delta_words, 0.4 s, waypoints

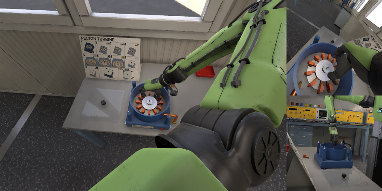R 40 576 365, 0 100 0, -98 0 22, 57, tips 15 11 124, 24 83 125, 7 83 125, -10 41 66. Base. Head -37 57. Camera 745, 0 84 54, 100 0 0

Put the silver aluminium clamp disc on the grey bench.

R left 1 down 62 away 1 tipaway 0 open 1t500500500i500499500m500499500r500500500 B500500500
